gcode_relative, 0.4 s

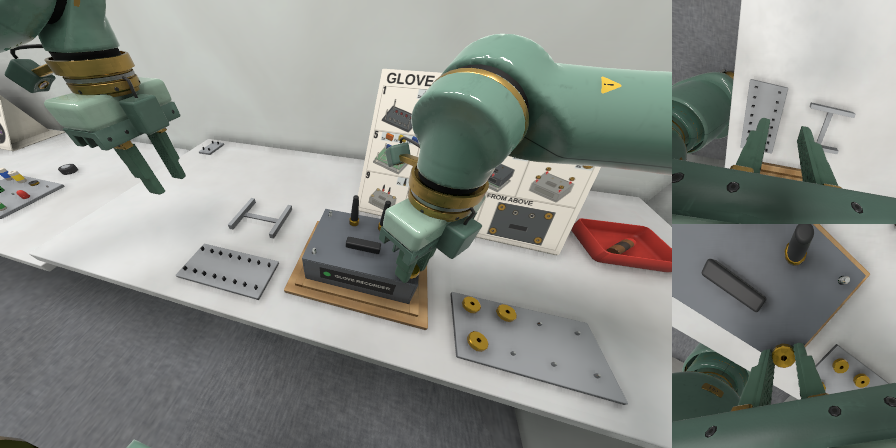R 444 -32 914, 0 0 -100, 76 -65 0, 23. L 449 352 992, 0 0 -100, 100 0 0, 32. Base. Camera 237 22 1183, 68 19 -70, 27 -96 0

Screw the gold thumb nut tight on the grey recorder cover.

T1 G91 G1 X-0.7 Y-0.3 Z0.0 A0.0 B0.0 C-5.5 S19.6
